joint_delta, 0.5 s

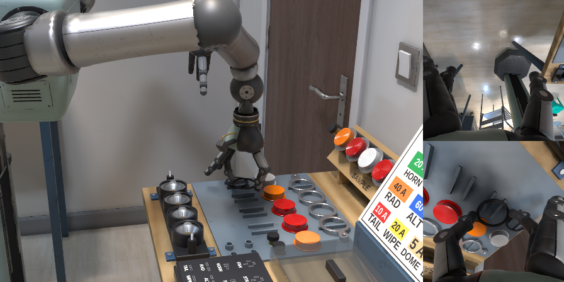R joints 102 14 -117 96 -65 9 34, 519 -53 51, 0 0 -100, -72 69 0, 55, tips 0 -38 145, 23 94 136, 0 34 146, -23 93 136. L joints 136 55 -133 121 -75 19 -121, 447 319 194, 0 0 -100, 0 -100 0, 126, tips 0 76 145, 23 -100 131, 0 -74 147, -23 -100 131. Torso joints 758. Base. Camera 305 -1280 646, 10 92 -37, 99 -11 1

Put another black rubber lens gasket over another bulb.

R547577531692471477602485t500502499i500503498m500497500r500499501 Lt500500500i500497497r500497497 B500500500
